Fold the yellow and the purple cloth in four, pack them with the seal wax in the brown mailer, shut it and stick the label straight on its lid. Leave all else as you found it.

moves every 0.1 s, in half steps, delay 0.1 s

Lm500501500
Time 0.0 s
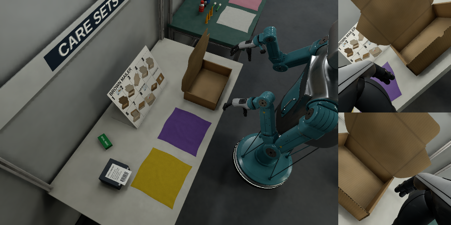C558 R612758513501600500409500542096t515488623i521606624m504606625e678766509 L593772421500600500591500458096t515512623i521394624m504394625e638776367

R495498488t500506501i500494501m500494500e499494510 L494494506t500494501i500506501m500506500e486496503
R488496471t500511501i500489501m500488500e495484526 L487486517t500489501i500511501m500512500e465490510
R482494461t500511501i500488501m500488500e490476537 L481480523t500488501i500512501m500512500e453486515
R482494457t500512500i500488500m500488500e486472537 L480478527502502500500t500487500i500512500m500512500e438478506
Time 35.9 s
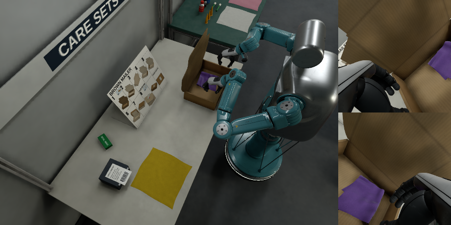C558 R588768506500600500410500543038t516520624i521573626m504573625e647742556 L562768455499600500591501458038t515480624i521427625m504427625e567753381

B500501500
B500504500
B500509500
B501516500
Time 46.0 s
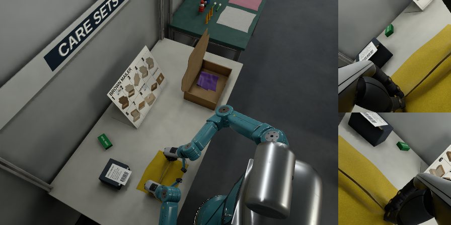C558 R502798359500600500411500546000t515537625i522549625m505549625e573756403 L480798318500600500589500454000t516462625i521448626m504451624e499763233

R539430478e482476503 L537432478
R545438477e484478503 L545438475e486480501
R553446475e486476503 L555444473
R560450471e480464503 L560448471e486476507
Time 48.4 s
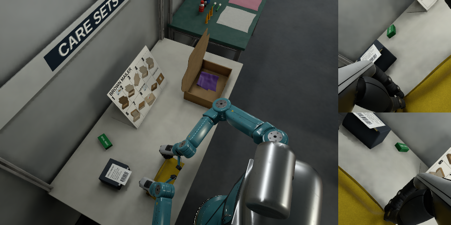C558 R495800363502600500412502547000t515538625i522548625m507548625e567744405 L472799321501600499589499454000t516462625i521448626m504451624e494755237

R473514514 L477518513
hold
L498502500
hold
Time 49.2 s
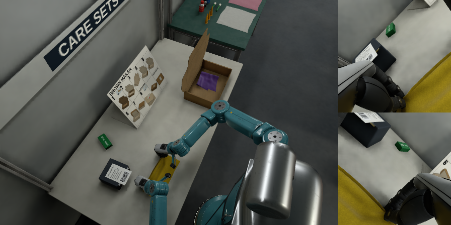C558 R489803366501600500412501547000t515538624i522550626m506550625e565746403 L467803324500600499589499454000t516461625i522448626m504449624e494756239

R500478500t500470500i499532499m498530500 L500476500t499531500i499471499m500476501
R504470500t500477500i499522499m499517499 L502466496t499524500m500484500
R510464501t500491500m500509500 L506462492t500509499i499493499m500491499
R518456499i500501500e507474516 L511456487e489478487
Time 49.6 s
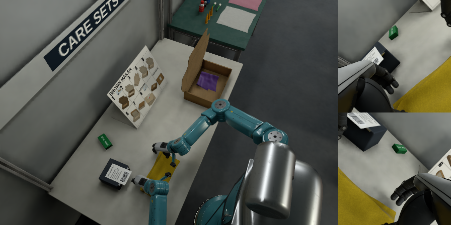C558 R489798366501600501412500547054t515512624i521582625m504580625e565744404 L467798324499600499589500454052t515488624i521418625m504422625e493755239

R524448499m500501500 L515450483m500497500
R532442496t500501500 L521442477
R538438494 L526436472
R546434493 L530434466
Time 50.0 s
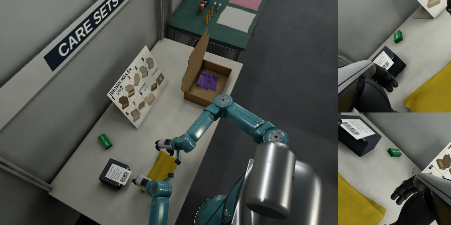C558 R495787365500600500412500547055t515511625i521582625m504582625e567739408 L471786320499600500589500454055t515488624i521418625m504418625e491750236

R546436495 L530436468
R530458496 L521460479
R512486499
L500500498
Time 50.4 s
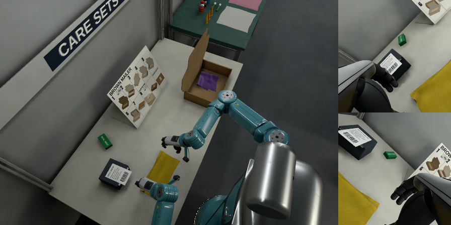C558 R503776364500600501412500547055t515512624i521582625m504582625e570734411 L476776314499600500589501454055t515488624i521418625m504418625e490746232

L500500500
R500500498500494500500 L500500502500506500500
R499506486502472502500e510494507 L501506514500528502500
R499516474504450502500e517494511 L499512522498550504500
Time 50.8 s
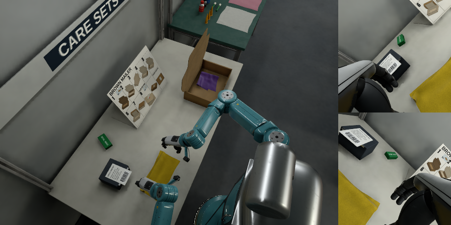C558 R503776364500600501410500544055t515512624i521582625m504582625e570734411 L476776315499600499587500450055t515488624i521418625m504418625e490746231

R498518468504438502500 L502516528498564504500
R498516468504434502500 L500516530500566504500
R498516468504434502500 L500516530500566504500e498490492
R498518468504436502500 L498516530498566504500
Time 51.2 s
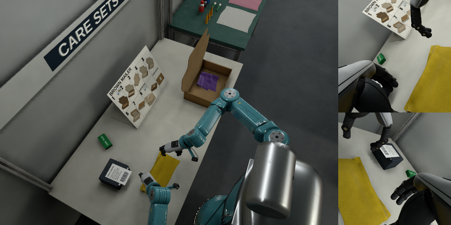C558 R503780358498600504400498500055t515512624i521582625m504582625e574734413 L476779321496600499556502417055t515488624i521418625m504418625e490745229

R498516468504436502500 L498516530498566504500
R498516470504434500500 L498518530500566504500
R498516470504434500500 L498518528500566504500
R498516468504436502500e486490495 L500518528500566504500
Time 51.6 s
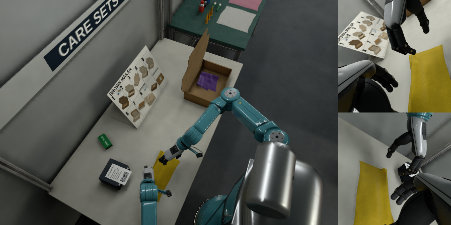C558 R502783351495600506411499454055t515512624i521582625m504582625e575733414 L475783327493600501511502401055t515488624i521418625m504418625e489743231

R498518468504436502500 L500518530498564504500
R496518466504438502500 L500520532498562504500
R492526462502450502500 L506526536500552504500
R488534459502462500500 L512536539500538504500
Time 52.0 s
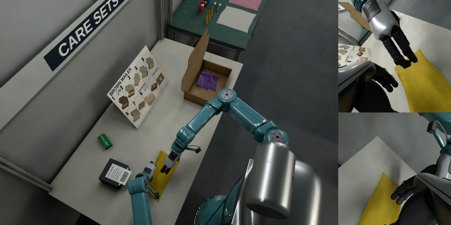C558 R501787344491599506441500420055t515512624i521582625m504582625e570732412 L475787333491600504466501406055t515488624i521418625m504418625e489744241

R484544457502478500500 L518546541500522502500
R480550461502490500500 L520550539500510502500
R484554471 L516552527
R489548483 L509548518
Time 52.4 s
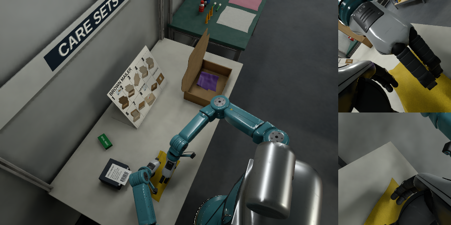C558 R497797336491599506453501412055t515512624i521582625m504582625e563737405 L479797342491599505452500412055t515488624i521418625m504418625e491748252

R496532492 L502530508
R498512498 L502512502500500500500
hold
hold
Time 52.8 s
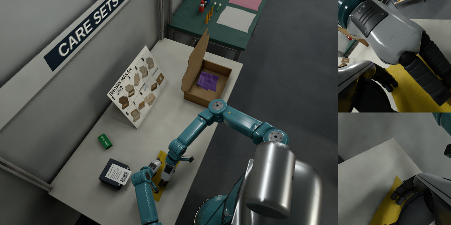C558 R497802334491599506453501412055t515512624i521582625m504582625e561741402 L480802343491599505453500412055t515488624i521418625m504418625e493751254

R500500500
R500504500 L498504500
R500508500 L498506500
R500508500 L500508500
R498508502 L500508500
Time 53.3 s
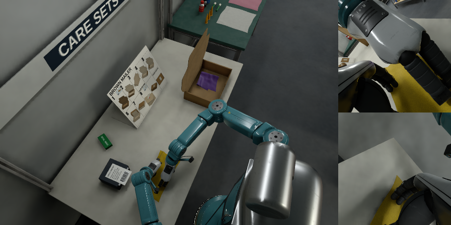C558 R496803334491599506453501412055t515512624i521582625m504582625e561742402 L480803343491599505453500412055t515488624i521418625m504418625e493751254

R498510502 L500510500
R500510500 L500510502
hold
R500504500500500500500
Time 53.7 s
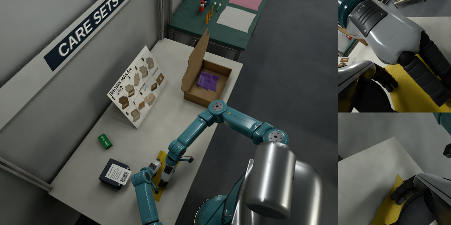C558 R496804334490599506453500412054t515512624i521581625m504582625e561742401 L480804343491599505453500412054t515488624i521419625m504418625e494752255

hold
Li501499500
Rt500503500i500497500m500497500 Lt500496500i501503500m500503500
R500506502t500505500i500495500m500495500 L498506498t500494500i500505500m500505500
R500508502m500495500 L498508498
Rt500505500i500495500m500495500 Lt500496500i500505500m500505500
Rt500504500i500495500m500495500 L498510498t500496500i500505500m500505500
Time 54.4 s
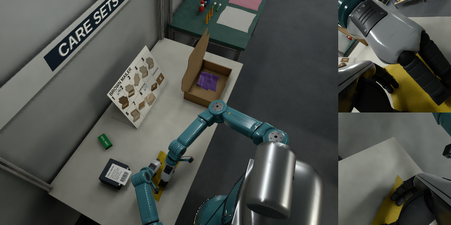C558 R496804334490599505453500412048t515514625i521578625m504577625e561743401 L480804344491599506453501412047t515484624i521422625m504422625e494752255

R500510502t500504500m500495500 Lm500505500
Rt500504500i500496500m500495500 Lt500496500i500504500m500505500
Rt500505500i500496500m500495500 Li500504500m500505500
Rt501505500i500496500m500495500 L498512498t500496500i500504500m500505500
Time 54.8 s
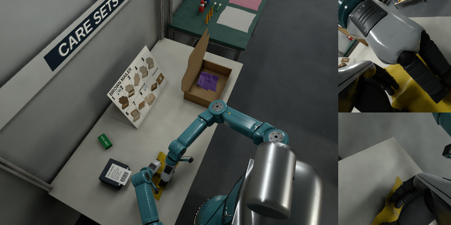C558 R496804334490599505453500412040t515518625i521575625m504571625e561743401 L480804344491599506453501412039t515480624i521425625m504428625e494752255

Rt501505500i500496500m500495500 Lt500496500i500504500m500505500
Rt501505500i500496500m500495500 Li500504500m500505500
Rt501505500i500496500m500495500 L498510496t500496500m500505500
Rt501506500i500496500m500495500 Lt500496500i500504500m500505500
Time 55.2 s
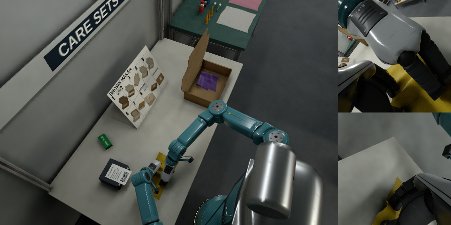C558 R496804334490599505453500412031t515522625i521571625m504565625e561743401 L480804344491599506453501412031t515477624i521428625m504433625e494752255

Rt501506500i500496500m500495500 Lt500496500m500505500
Rt500506500m500495500 L498512496t500496500i501503501m500505500
Rt500506500i500496501m500495500 Lt500496500i501503501m500505500
Rt501506500m500495500 Lt500495500i501503501m500506500
